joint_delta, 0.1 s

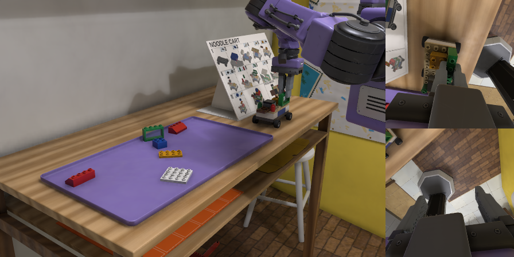R joints 161 56 43 116 -16 -112 82, 401 -257 303, 0 0 -100, 0 -100 0, 94. L joints 107 0 63 67 -37 -87 18, 543 -44 101, 0 0 -100, -91 -41 0, 14. Torso joints 705. Camera -408 861 424, 82 -47 -34, -49 -87 0

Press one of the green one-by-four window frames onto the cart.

L497498498499497504499486
